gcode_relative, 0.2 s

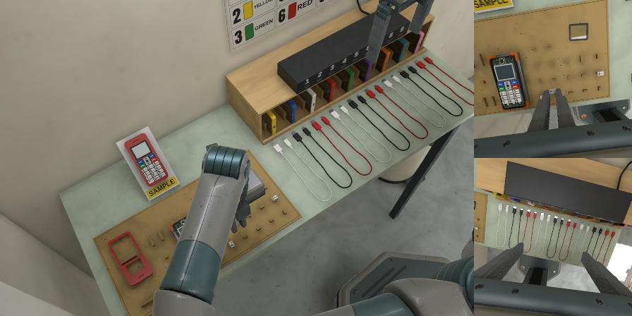R 514 -93 276, 0 0 -100, 0 -100 0, 128. L 469 395 56, 0 -1 -100, -9 -100 1, 13. Base. Camera 155 559 904, 46 -27 -85, -60 -80 -7

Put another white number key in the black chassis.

T2 G91 G1 X-5.7 Y43.9 Z-0.4 A0.0 B0.0 C0.0 S10.4
